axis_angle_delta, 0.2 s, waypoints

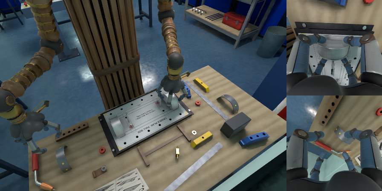R 297 -522 153, 0 0 -100, 98 -18 0, 95, tips 0 -57 179, 57 0 178, 1 58 178, -57 0 179. L 347 182 67, -2 0 -100, 69 73 -1, 86, tips 0 54 178, 52 3 178, -2 -51 178, -53 -4 178. Base. Camera 839 -231 813, -60 28 -75, 48 87 -6

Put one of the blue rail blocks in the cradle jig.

right position: 0.0 -0.1 0.0; rotation: 0.53 -0.05 0.84 0.3; gripper: 9.5; index: 0.0 0.0 0.0; middle: 0.0 0.0 0.0; ring: 0.0 0.0 0.0
left position: 0.0 0.1 0.0; gripper: 9.5; thumb: 0.0 0.4 0.1; index: 0.6 -0.2 0.1; middle: 0.2 -0.6 0.0; ring: -0.5 0.3 0.1
base: 0.0 -0.1 0.0
